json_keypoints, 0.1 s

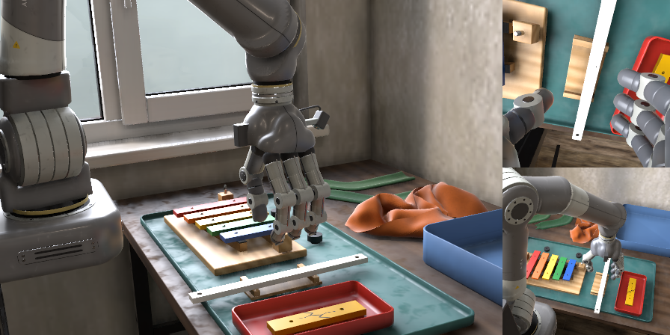R 376 -218 878, 0 0 -100, 19 -98 0, 70, tips 0 -50 176, 30 43 178, 0 43 178, -30 44 178. Camera 22 -1067 1197, 34 91 -25, 93 -36 -5
{"arm": {"points": [376.1, -218.7, 998.3, 367.3, -174.2, 878.4, 384.1, -262.5, 878.1], "thumb": [0.0, -50.4, 176.3], "index": [30.3, 43.1, 178.2], "middle": [0.0, 42.9, 178.1], "ring": [-30.3, 43.7, 178.3]}}

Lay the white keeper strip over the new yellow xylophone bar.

{"arm": {"points": [375.8, -228.0, 977.8, 373.5, -192.4, 857.8, 379.2, -263.4, 857.8], "thumb": [0.0, -38.2, 176.3], "index": [30.3, 35.6, 178.2], "middle": [0.0, 35.8, 178.1], "ring": [-30.3, 38.0, 178.3]}}
